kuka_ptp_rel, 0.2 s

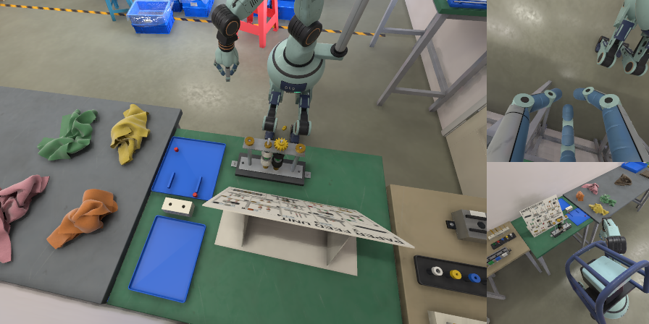R joints 45 4 107 0 61 -120, 295 -311 809, -14 -10 -98, 24 96 -13, 22, tips 0 -19 146, 16 9 147, -16 10 146. Torso joints 6. Base. Camera 1072 -87 1484, -47 -11 -88, -17 98 -3

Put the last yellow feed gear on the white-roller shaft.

PTP_REL {A1 -5.02, A2 -2.46, A3 -1.72, A4 0.07, A5 3.67, A6 2.72}
